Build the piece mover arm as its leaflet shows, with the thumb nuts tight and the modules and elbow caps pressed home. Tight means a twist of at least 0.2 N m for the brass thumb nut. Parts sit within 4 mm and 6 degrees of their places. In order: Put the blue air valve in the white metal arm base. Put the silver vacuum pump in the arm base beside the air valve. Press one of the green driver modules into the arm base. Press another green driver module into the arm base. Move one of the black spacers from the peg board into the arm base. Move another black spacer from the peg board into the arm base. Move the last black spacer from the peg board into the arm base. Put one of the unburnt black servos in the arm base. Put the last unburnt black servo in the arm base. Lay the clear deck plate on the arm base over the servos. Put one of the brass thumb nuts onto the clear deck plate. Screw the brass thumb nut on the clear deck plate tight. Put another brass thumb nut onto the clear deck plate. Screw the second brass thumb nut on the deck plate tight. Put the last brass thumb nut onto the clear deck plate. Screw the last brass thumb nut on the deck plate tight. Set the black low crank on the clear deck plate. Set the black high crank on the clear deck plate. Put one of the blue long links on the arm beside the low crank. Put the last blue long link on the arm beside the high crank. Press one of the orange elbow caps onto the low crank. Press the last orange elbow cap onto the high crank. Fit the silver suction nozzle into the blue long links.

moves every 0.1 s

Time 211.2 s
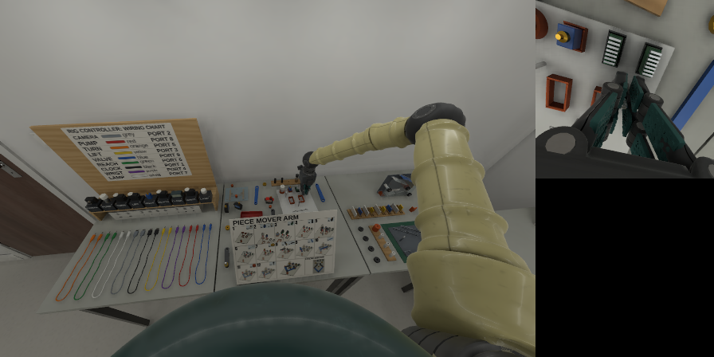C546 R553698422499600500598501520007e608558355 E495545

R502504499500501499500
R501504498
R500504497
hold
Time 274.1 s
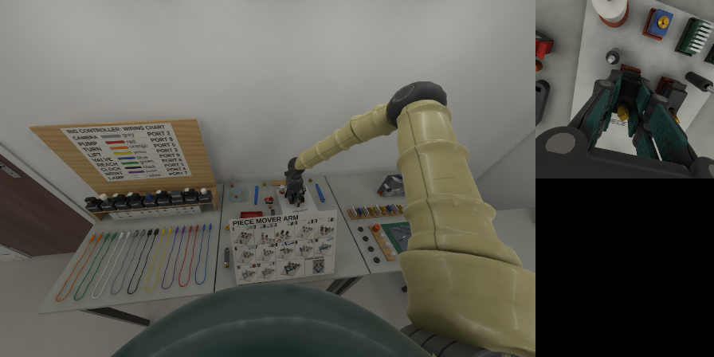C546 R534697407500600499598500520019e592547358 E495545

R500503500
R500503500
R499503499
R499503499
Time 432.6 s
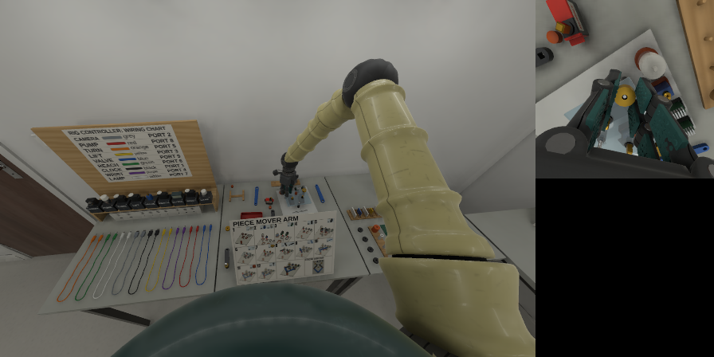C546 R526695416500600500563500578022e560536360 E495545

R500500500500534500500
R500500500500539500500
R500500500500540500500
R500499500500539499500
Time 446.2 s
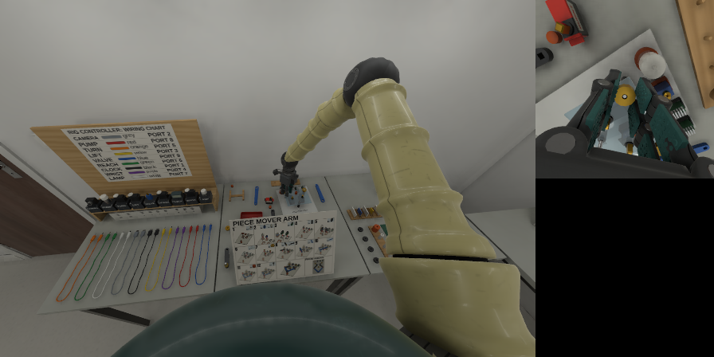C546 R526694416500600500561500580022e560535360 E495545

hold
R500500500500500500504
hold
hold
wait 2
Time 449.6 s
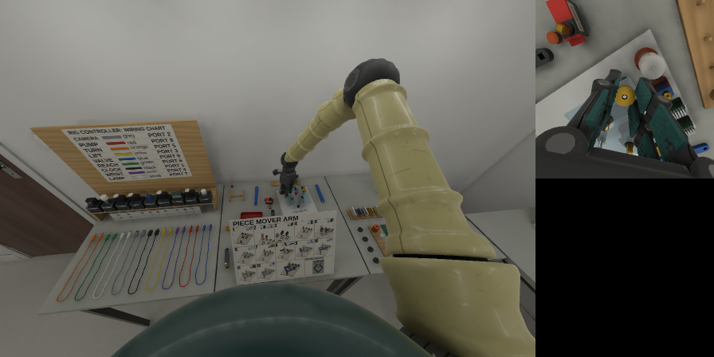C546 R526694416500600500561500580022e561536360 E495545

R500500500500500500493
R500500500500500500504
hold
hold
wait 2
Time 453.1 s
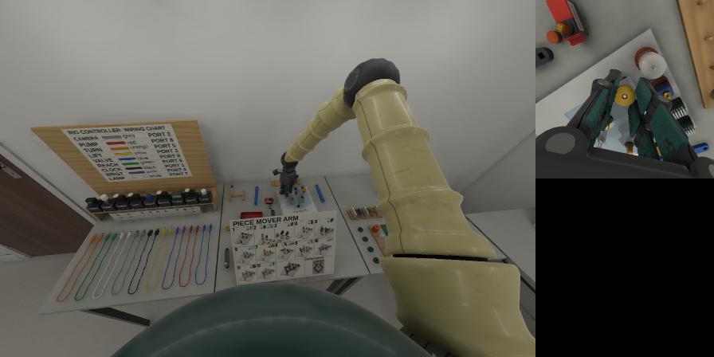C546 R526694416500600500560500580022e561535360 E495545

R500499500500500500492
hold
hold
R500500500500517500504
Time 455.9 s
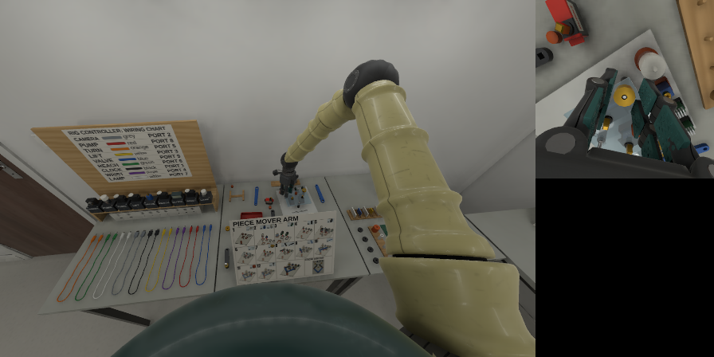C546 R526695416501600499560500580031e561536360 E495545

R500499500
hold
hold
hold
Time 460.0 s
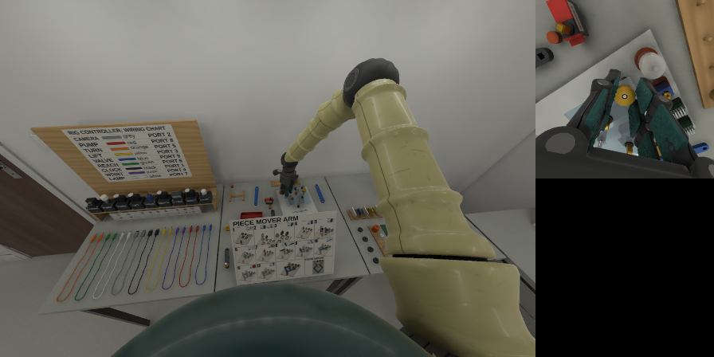C546 R526694416500600500560500580022e560535360 E495545

hold
R500500500500500500492
hold
hold
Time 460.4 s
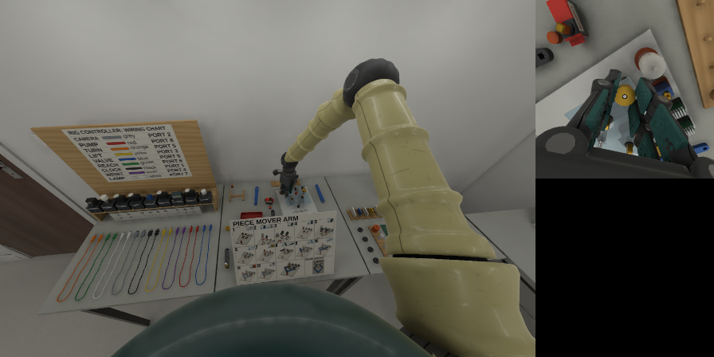C546 R526694416500600500560500580022e560536360 E495545

R500500500500517500500
R500500500500534500500e484495499
R500500500500539500500
R500500500500539499500
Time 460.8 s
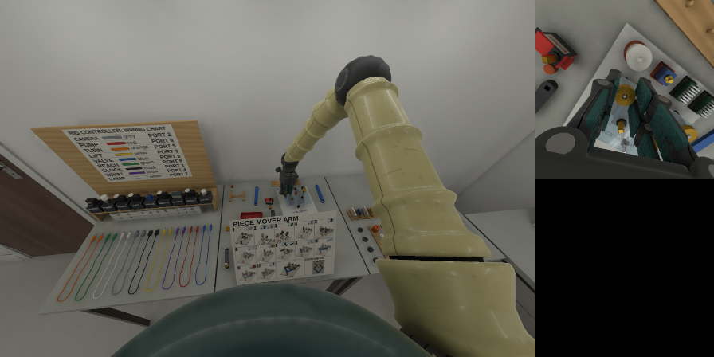C546 R526694416500600500590500543022e555534360 E495545

R500500500500539499500
R500500500500537500500
R500500500500523500500
hold
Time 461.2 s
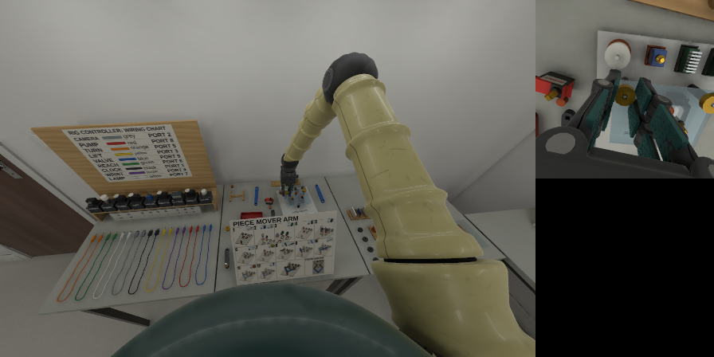C546 R526694416500600500600500501022e547533359 E495545

hold
R500500499500500500515
R500500499500500500509
R500499500
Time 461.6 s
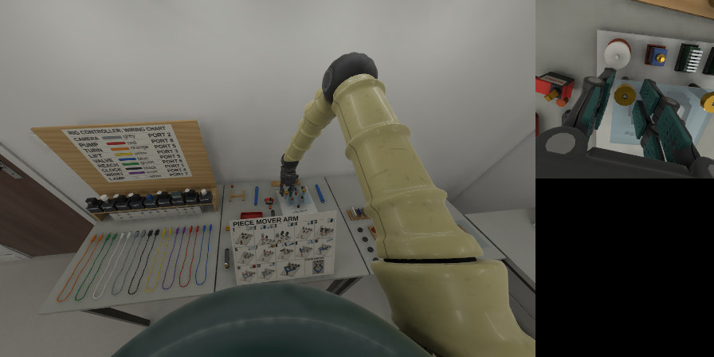C546 R526695416500600500600500501030e547533359 E495545

hold
R499500500500497500500
R499500500500483500500
R500500500500468500500
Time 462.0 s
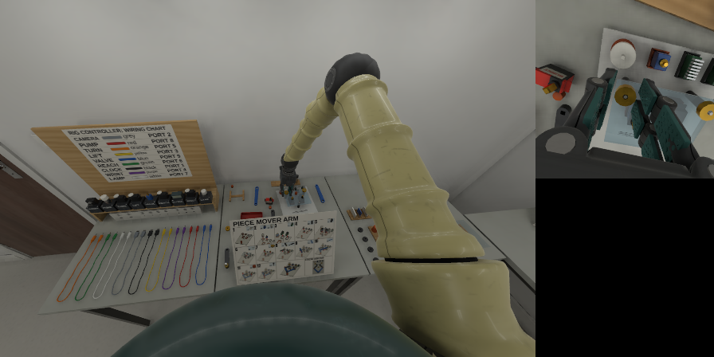C546 R526694416500600500598500519031e548533359 E495545

R501499500500462500500
R501499499500461500500e523505501
R500500499500461500500
R499500499500464500500
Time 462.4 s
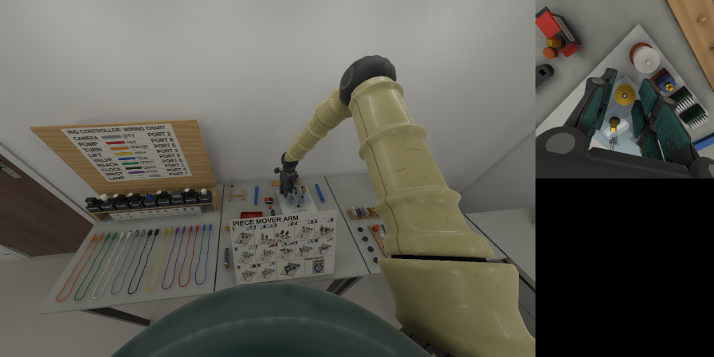C546 R526693416500600500571500571031e558534360 E495545

R499500500500477500500
R500500500
hold
hold
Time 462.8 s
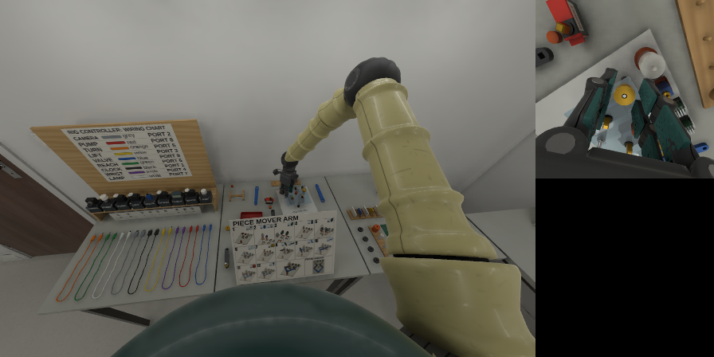C546 R526693416500600500560500580031e561535360 E495545

R500500499500500500486
hold
R500500500
hold
hold
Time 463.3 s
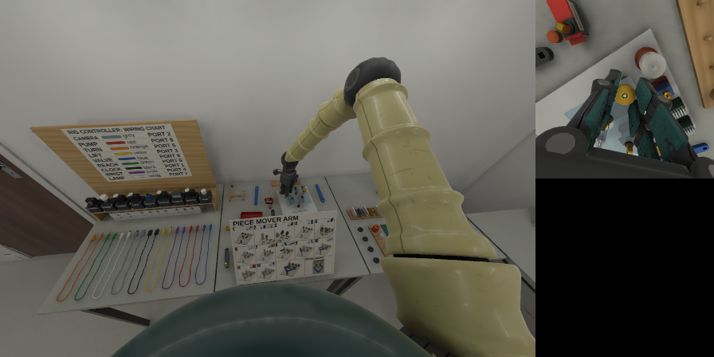C546 R526694416500600500560500580022e561535360 E495545

R500500500500500500492
hold
hold
R500500500500517500500
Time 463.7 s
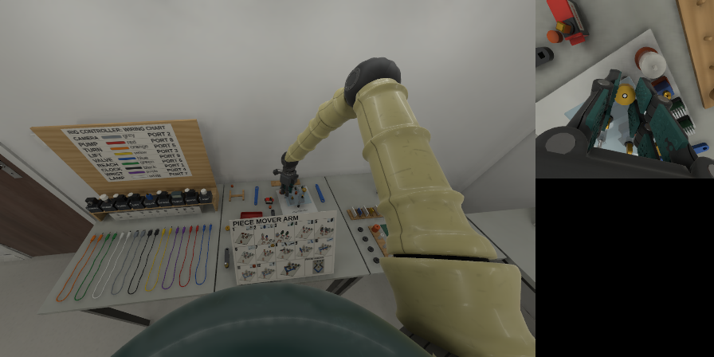C546 R526694416500600500563500578022e561535360 E495545

R500500500500534500500
R499500500500540499500e480495499
R499500500500539499504
R500500500500540500500
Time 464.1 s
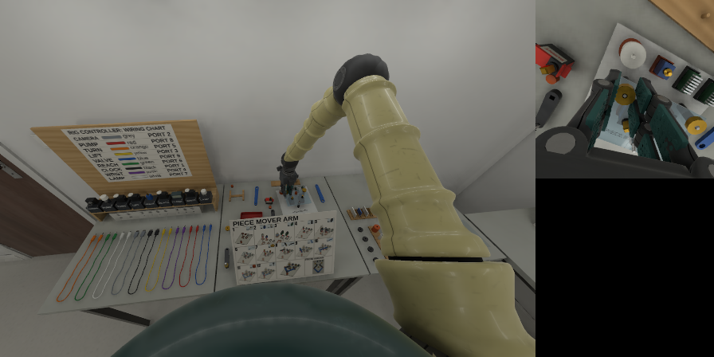C546 R526694416500600500593500536022e553533360 E495545

R500500500500537500500
R500500500500522499500
R500500500500507499500
hold
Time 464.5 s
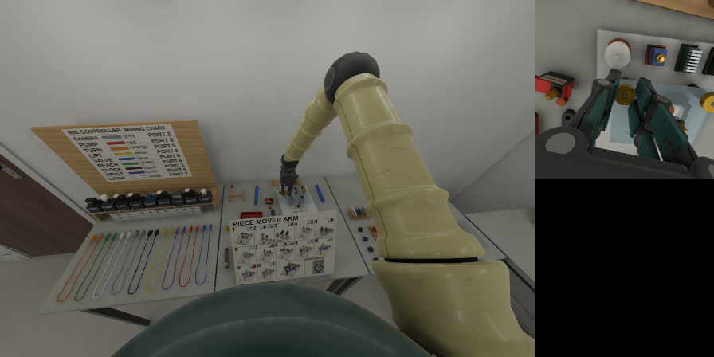C546 R526694416500600500600500501022e548532359 E495545

hold
R500500500500500500514
R500500500500500500509
hold
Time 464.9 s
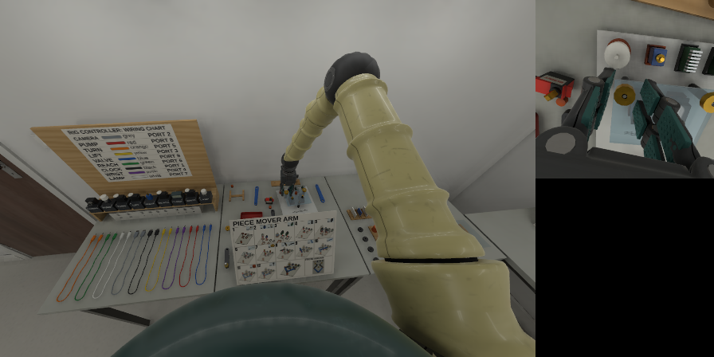C546 R526694416500600500600500501030e548532359 E495545

hold
R499499500500491500500
R500499500500475500500
R501500500500464500500
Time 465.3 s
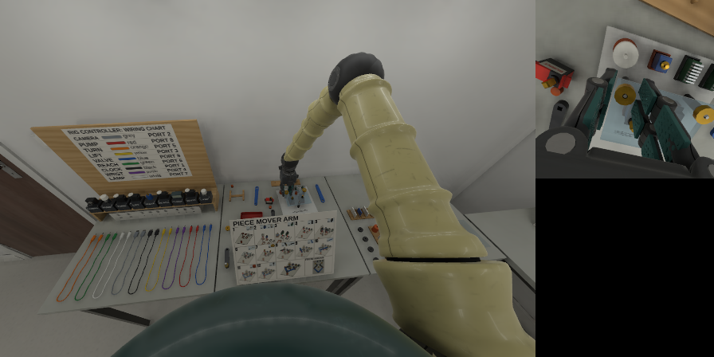C546 R526694416500600499597500526031e550533359 E495545

R501500499500461500500
R500500500500461500500
R499500500500460500500
R499500500500470500500
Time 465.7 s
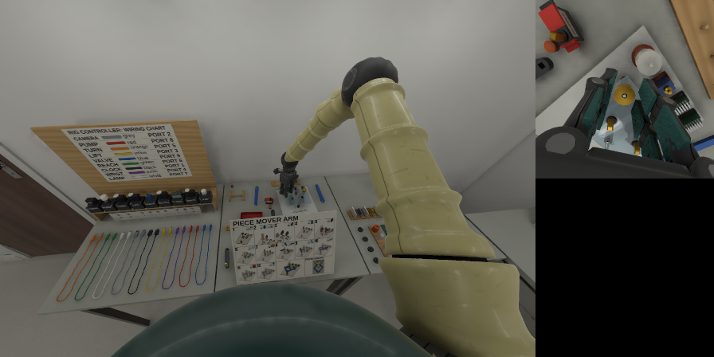C546 R526694416500600500565500576031e559535360 E495545

R500500499500487500500
R500500499500497500500
hold
R499500500
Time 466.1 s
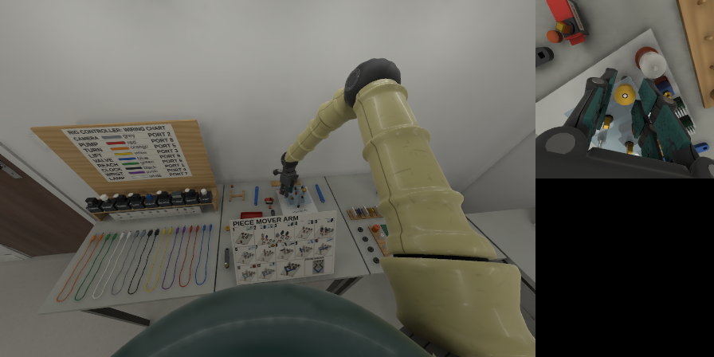C546 R526694416500600500560500580031e561535360 E495545

R500500500500500500486
hold
hold
hold
hold
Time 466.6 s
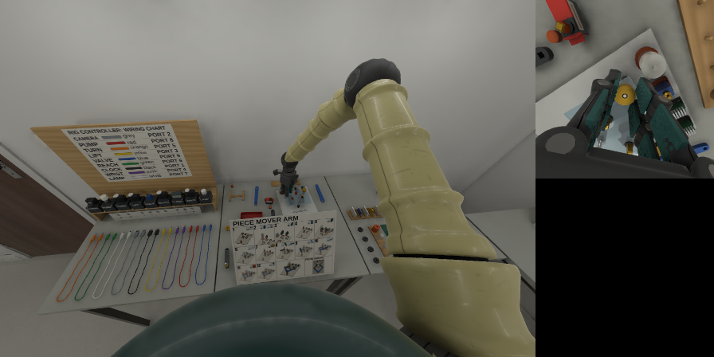C546 R526694416500600500560500580022e561536360 E495545

R499499500500500500492
hold
hold
R500499500500517500500
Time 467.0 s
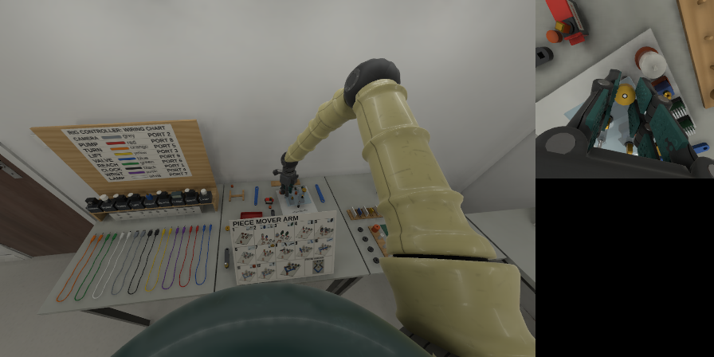C546 R526694416501600499560500580022e561536360 E495545

R500499500500534500500
R499499500500539500500
R499499500500539500500
R499499501500539499500
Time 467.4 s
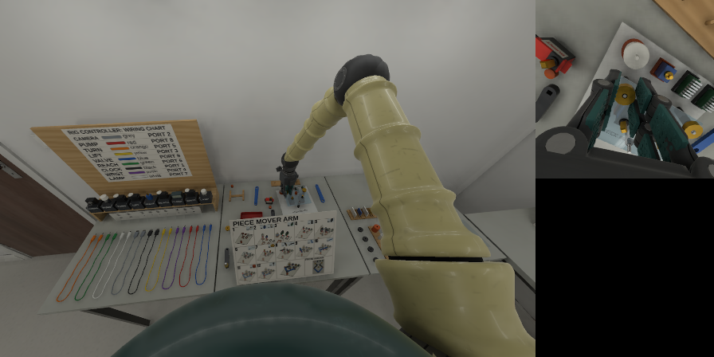C546 R526694416500600499590501543022e553533360 E495545

R499499501500537499500e480496498
R499499501501523499500
hold
hold
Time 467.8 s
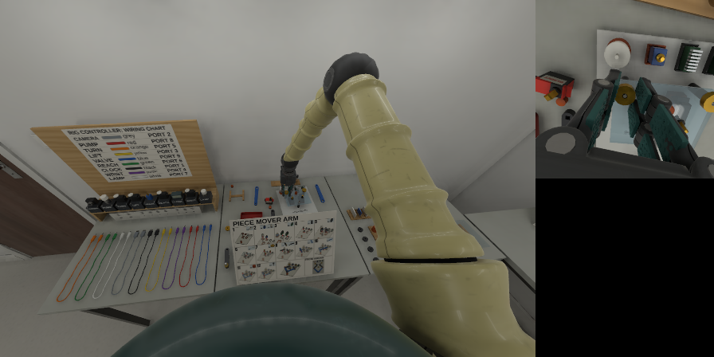C546 R526694416500600499600500501022e547533359 E495545

R500499501500499500515
R500499501500499500509
hold
hold
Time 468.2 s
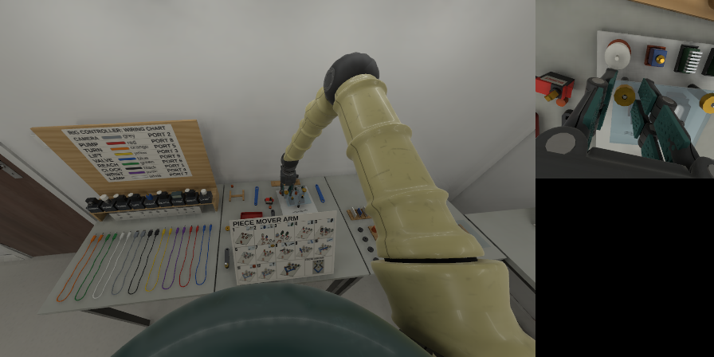C546 R526694416500600499600500501031e547533359 E495545

R500499499500497500500
R500499499500483500500
R500500500500468500500
R500501500500462500500
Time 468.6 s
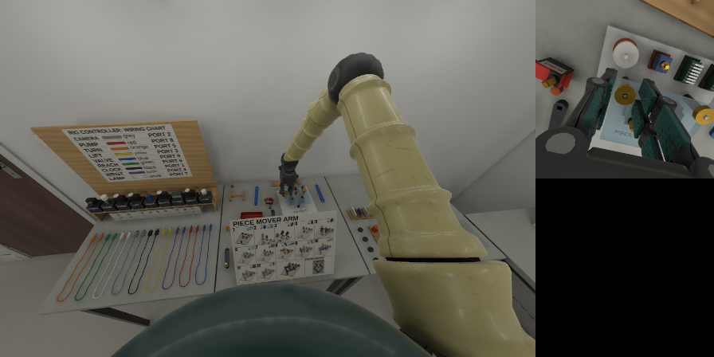C546 R526694416500600499596500527031e551533360 E495545

R500500500500461500500
R500499500500461500500
R499500500500464500500
R500500500500478500500
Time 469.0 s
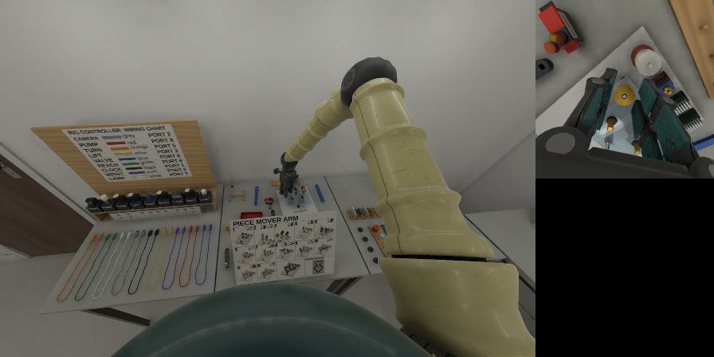C546 R526694416501600499570500571031e559535360 E495545

hold
hold
R499500499500500500486
hold
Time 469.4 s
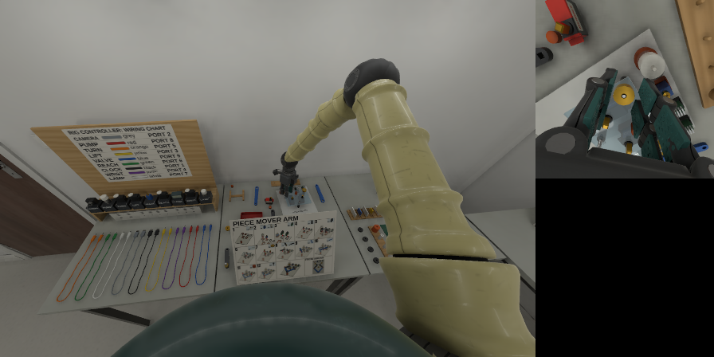C546 R526694416501600500560500580024e561536360 E495545

hold
hold
hold
R500500500501501500492
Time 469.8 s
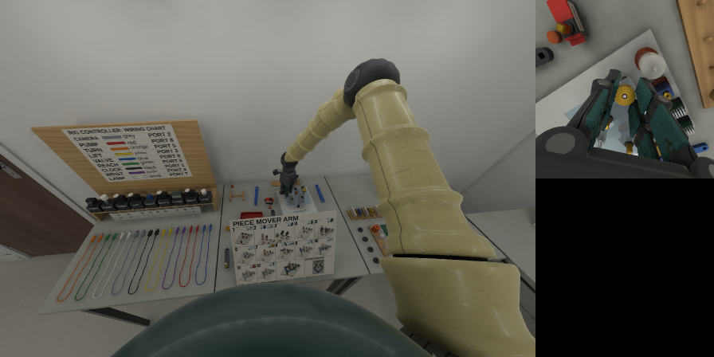C546 R526694416501600500560500580022e561536360 E495545

hold
R500500500500500500500
hold
hold
R500500500500517500500
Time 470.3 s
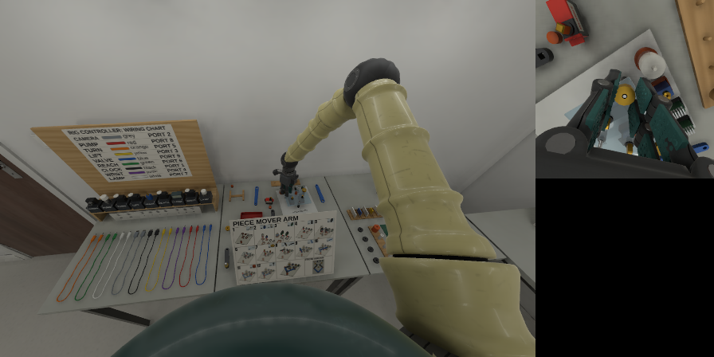C546 R526694416500600500563500577022e561535360 E495545

R500500500500534500500
R500500500500539500500
R500500500500539500500e482496499
R500500500500539500500
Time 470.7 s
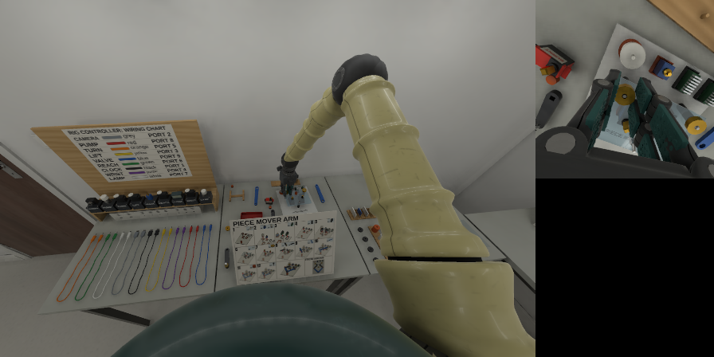C546 R526694416500600500593500536022e553533360 E495545

R500501500500536500500
R500501500500523500500
hold
hold
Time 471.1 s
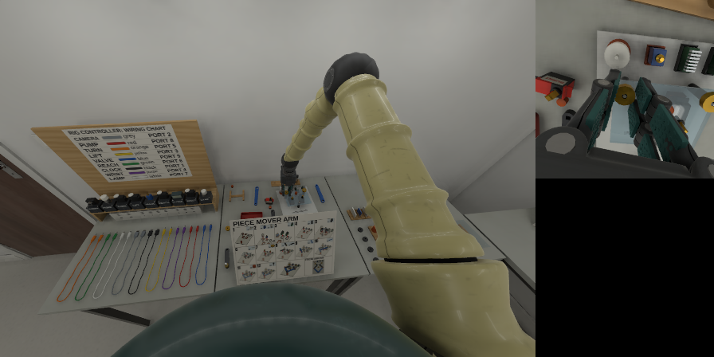C546 R526694416500600500600500501022e547533359 E495545

R500500500500500500500
hold
hold
hold
R500500500500499500515
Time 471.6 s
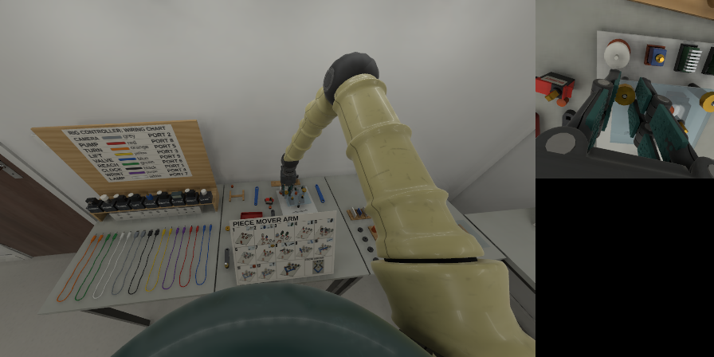C546 R526694416500600500600500501022e547533359 E495545

R500500500500500500509
R500500500500500500500
hold
R500499500500499500500
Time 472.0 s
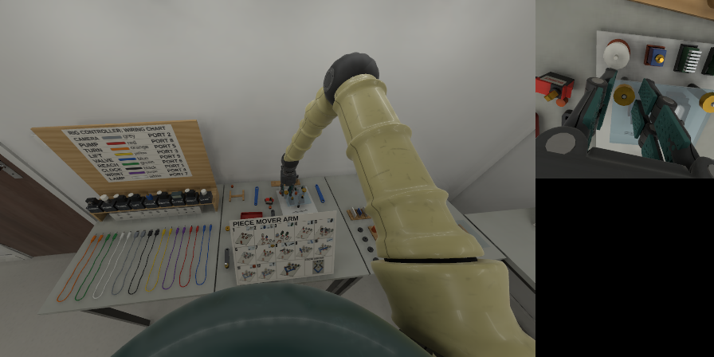C546 R526694416500600500600500501031e547533359 E495545

R499499500500486500500
R499500500500470500500
R500500499500462500500
R501500500500461500500
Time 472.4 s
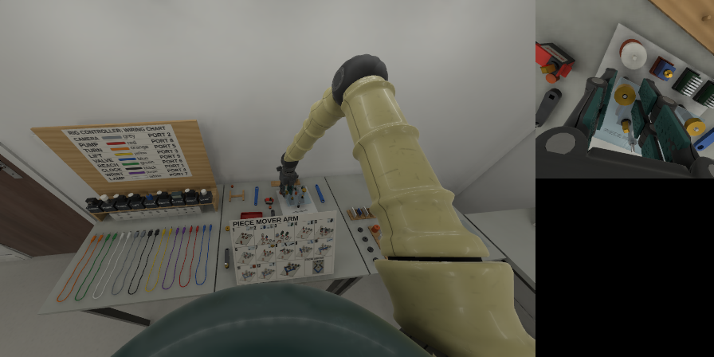C546 R526694416500600499593500538031e553534360 E495545

R500500500500461500500
R499500499500462500500
R500500500500475500500
R500500500500490500500
